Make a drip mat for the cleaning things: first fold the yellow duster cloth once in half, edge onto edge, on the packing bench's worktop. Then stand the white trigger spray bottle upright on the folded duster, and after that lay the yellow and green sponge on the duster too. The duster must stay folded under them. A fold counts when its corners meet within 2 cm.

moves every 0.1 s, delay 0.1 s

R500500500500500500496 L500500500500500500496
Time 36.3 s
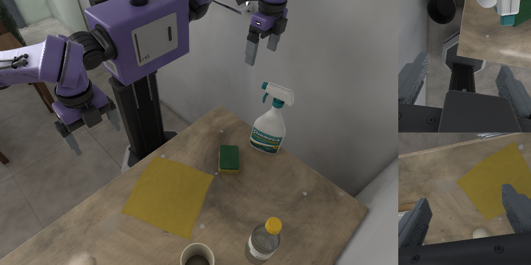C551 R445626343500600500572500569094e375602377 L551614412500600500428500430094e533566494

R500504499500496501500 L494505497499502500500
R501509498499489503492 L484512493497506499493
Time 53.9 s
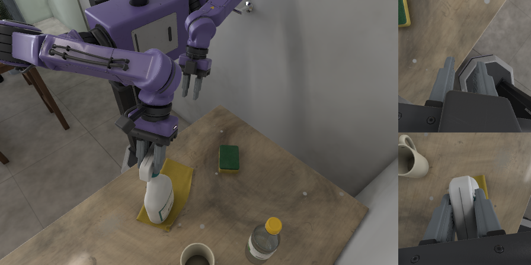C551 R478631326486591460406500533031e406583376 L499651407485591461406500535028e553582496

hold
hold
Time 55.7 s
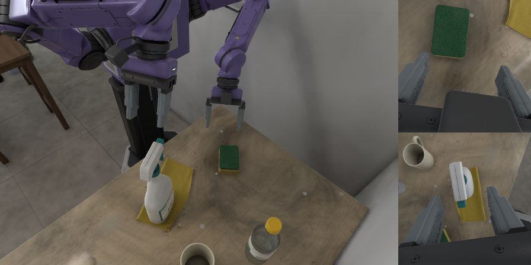C551 R477601339487591460405501533058e408572387 L528666385494584446401500510092e558593490

R488464517 L513506491
R492476512
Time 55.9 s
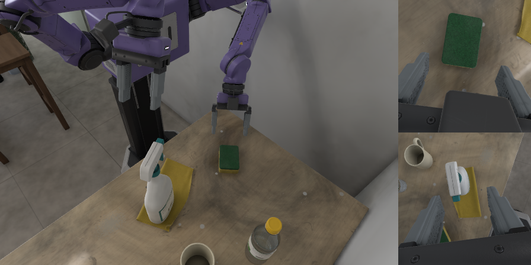C551 R475595342487591460405501533058e406568391 L531668382496583444400500507092e558595488

hold
hold
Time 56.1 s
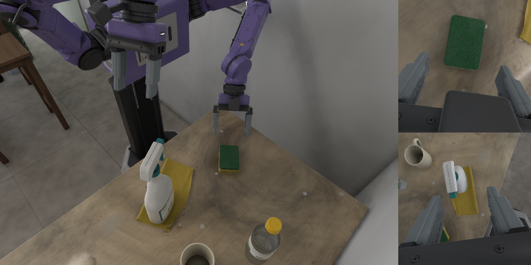C551 R473589345487591460405501533058e406566393 L532668381496582443400500506092e558595488

L500500499
hold
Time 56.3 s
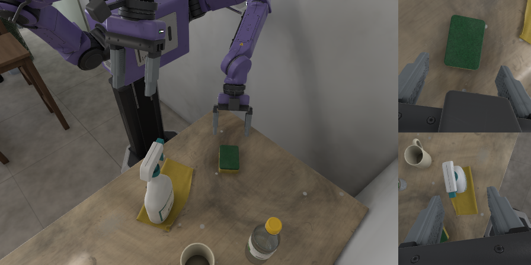C551 R473589345487591460406501533058e406566394 L532668381497582443400500506092e558595488

hold
L499509494500500500496
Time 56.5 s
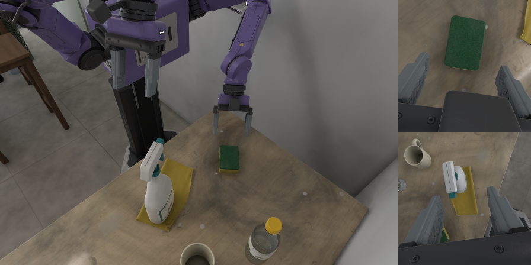C551 R473589345487591460406500533058e406566394 L532668381497582443400500506092e558595488

L498519486500500500494
L498529479
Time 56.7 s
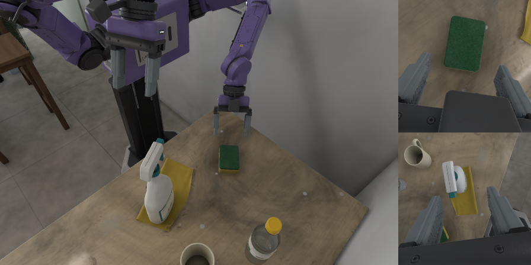C551 R473589345487591460406500533058e406566394 L532670380496582443400500506086e558595487

L498532476
L498531477e493523477
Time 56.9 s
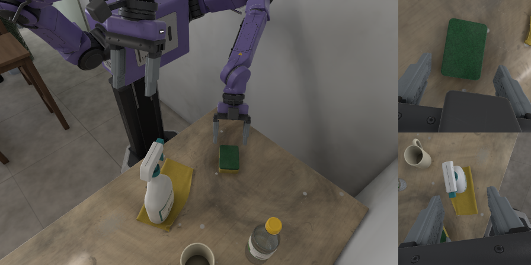C551 R473589345487591460406500533058e406566394 L532676376496582443400500507086e557598483

L499527481
L499519487
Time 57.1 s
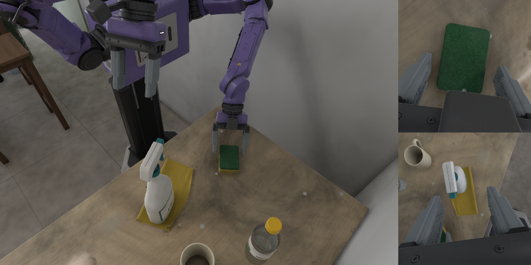C551 R473589345487591460406500533058e406566394 L532681372496582443400500507086e555602478

L500511492
L500505496
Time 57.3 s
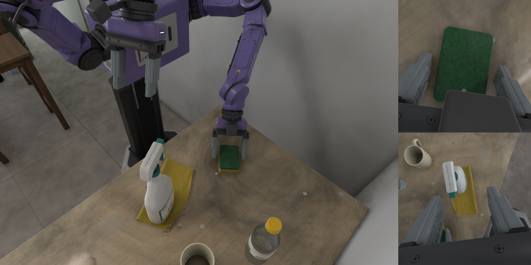C551 R473589345487591460406500533058e406566394 L531685369496582443400500507086e554606475

hold
hold
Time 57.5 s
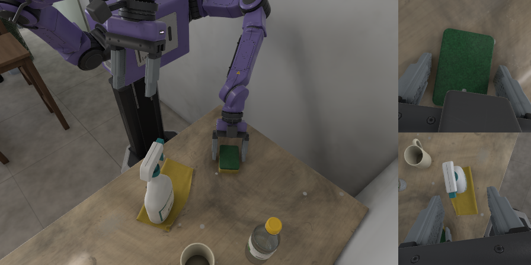C551 R473589345487591460406500533058e406566394 L532686369496582443400500506086e554607474

L500500501500500500460
L500500501500500500460
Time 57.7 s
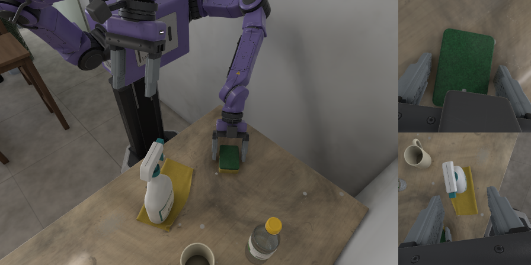C551 R473589345487591460406500533058e406566394 L532686369497582443400500506086e554607474

L500500500500500500460
L500500500500500500490
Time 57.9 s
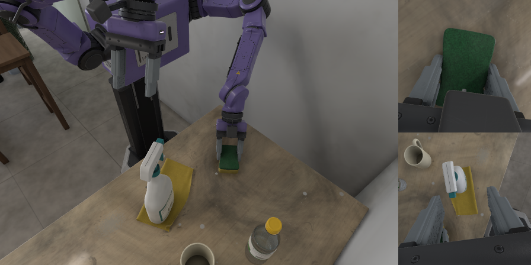C551 R473589345487591460406500533058e406566394 L532685369497582443400500506048e554607474

L500501500500500500490
hold
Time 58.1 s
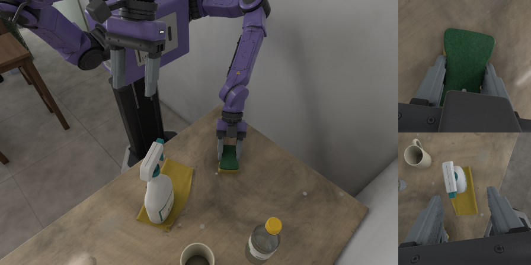C551 R473589345487591460406500533058e406566394 L532685369497582443400500506048e554607474

L500501500
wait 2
L500500500
L500497501
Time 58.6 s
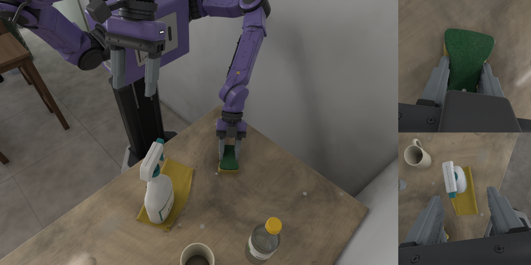C551 R473589345487591460406500533058e406566394 L531685369497582442400500506040e554607474

L499488504
L499480506
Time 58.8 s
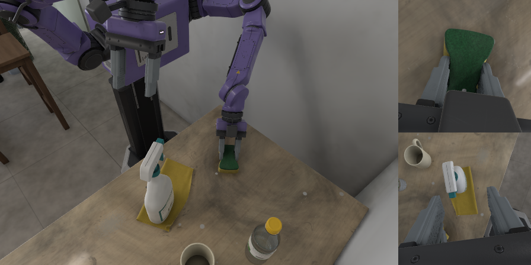C551 R473589345487591460406500533058e406566394 L531685369497582443400500506040e554606474

L499475507
L498477507e503489510
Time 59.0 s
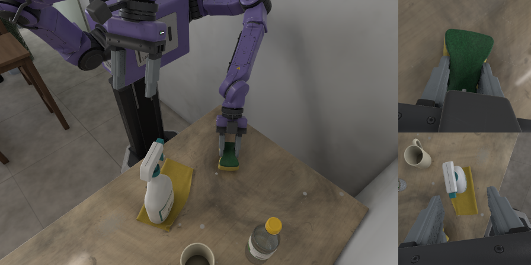C551 R473589345486591460406500533058e406566394 L531681370497582443400500506040e554604476

L499484505
hold
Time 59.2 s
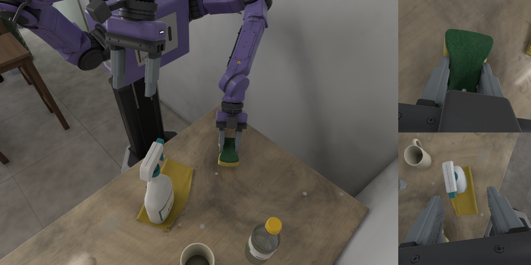C551 R473589345487591460406500533058e406566394 L531677371497582443400500506040e555601478

hold
hold
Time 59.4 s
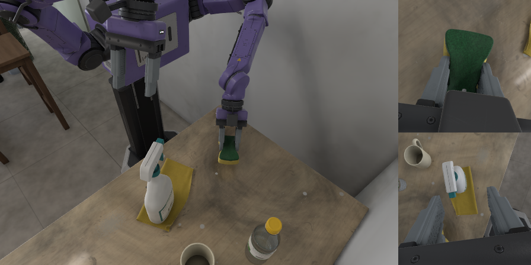C551 R473589345487591460406500533058e406566394 L531675372497582442400500506040e555601479

hold
L488499496500502500500
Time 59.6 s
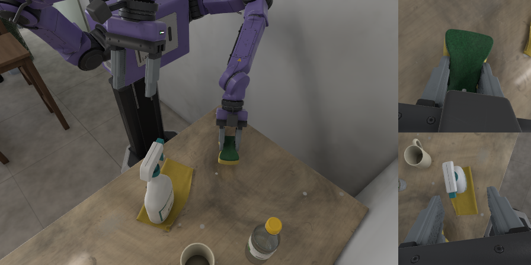C551 R473589345487591460406500533058e406566394 L531676372497582443400500506040e555601479

L474499492500504500500
L458499487500507500500
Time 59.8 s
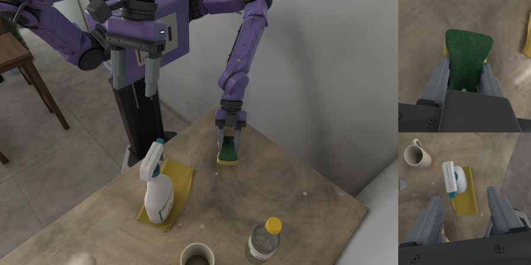C551 R474589345486591460406500533058e406566394 L529675371496582443400500508040e555601478

L448498483500509500500e482506478
L442498482500511500500
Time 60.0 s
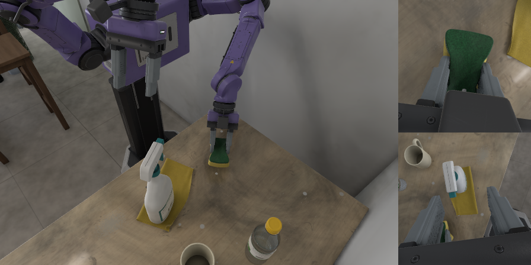C551 R474589345486591460406500533058e406566394 L521675368493582443401500512040e552601475

L442498482500511500500
L442498482500511500500
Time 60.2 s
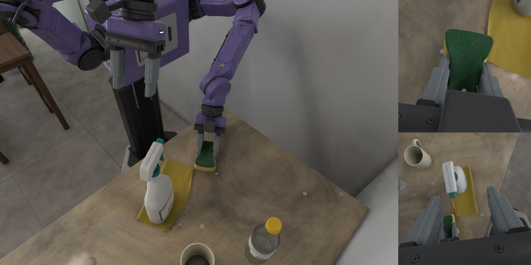C551 R473589345487591460406500533058e406566394 L513675365490582444402500517040e548602470

L443499482500511500500e473515475
L452507481500509501500e474519477
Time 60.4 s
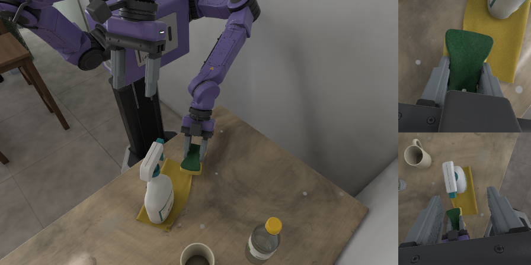C551 R473589345486591460406500533058e406566394 L500675361485582445403500526040e543604465

L465516480499506500500e476523479
L480522482499503500500
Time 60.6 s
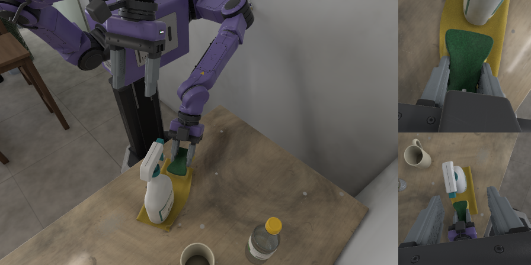C551 R473589345487591460406500533058e406566394 L491676358482582446405500532040e538607460

L490523486
L497518491
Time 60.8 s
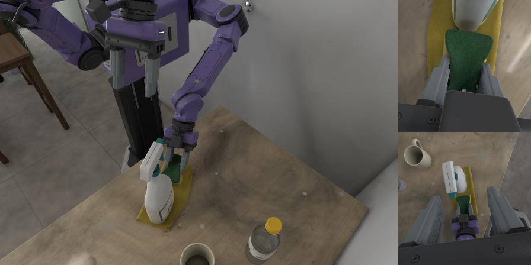C551 R473589345487591460406500533058e406566394 L487680354481582446406500533040e534612457

L500512496
hold
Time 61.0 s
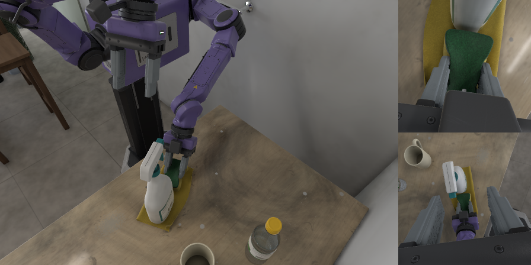C551 R473589345487591460406500533058e406566394 L487683353481582446406500533040e532615455

L501503500500500500538
hold
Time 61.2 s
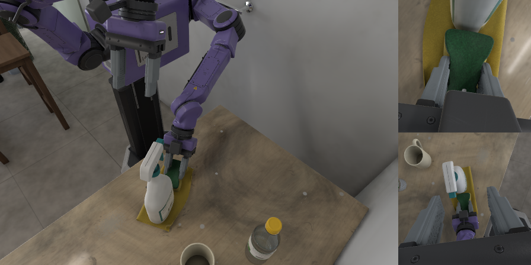C551 R473589345487591460406500533058e406566394 L487684353481582446406500533041e531615455

L500501499
hold
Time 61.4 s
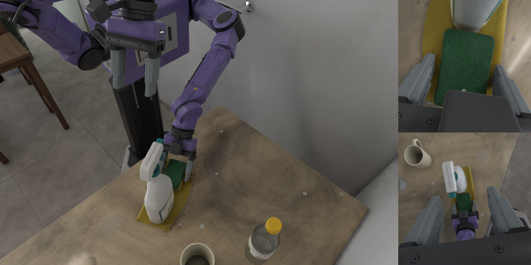C551 R473589345487591460406500533058e406566394 L487685352481582446406500533078e531616455

hold
hold
L502492505
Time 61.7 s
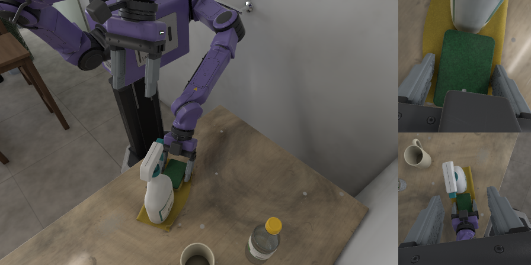C551 R473589345487591460406500533058e406566394 L487685352481582446406500533078e531616455

L504484511
L507474518
